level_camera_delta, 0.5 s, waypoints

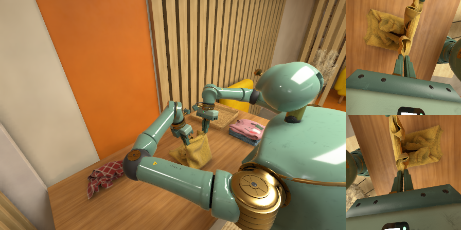R 144 526 728, -13 96 -25, -66 10 74, 5. L 34 528 635, 26 96 10, 66 -9 -75, 6. Base. Camera 1477, -3 50 87, 100 6 0

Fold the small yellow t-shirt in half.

R462538545496500497502 L462540546495500496501 B500500500
